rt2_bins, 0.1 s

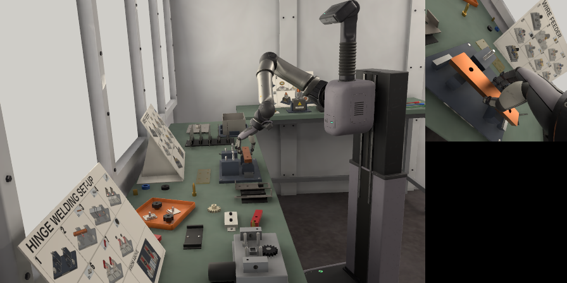R 460 -94 932, -2 1 -100, 97 -24 -2, 24, tips 14 20 104, 20 56 105, 4 56 105, -10 56 102. Base. Camera 953 1425 1403, -22 -94 -25, -97 24 -5

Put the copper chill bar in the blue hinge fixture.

0 128 128 126 128 128 127 227 128 128 128 128 128 128 128 128 128 128 128 128 128 128 128
